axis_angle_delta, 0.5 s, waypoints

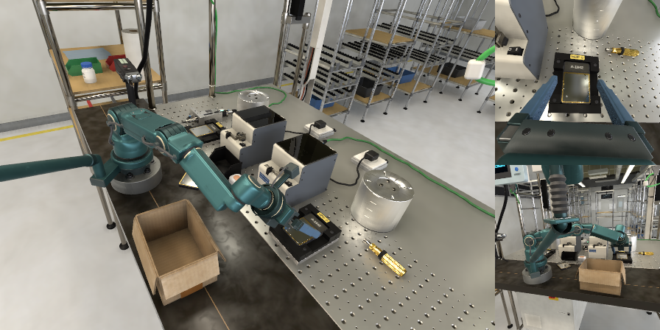R 498 -110 67, 56 44 -70, 67 -74 8, 80. Camera 418 -604 578, -11 80 -60, 98 19 8

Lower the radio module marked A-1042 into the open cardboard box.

position: 0.4 0.2 -2.4; rotation: -0.84 0.53 -0.07 0.5
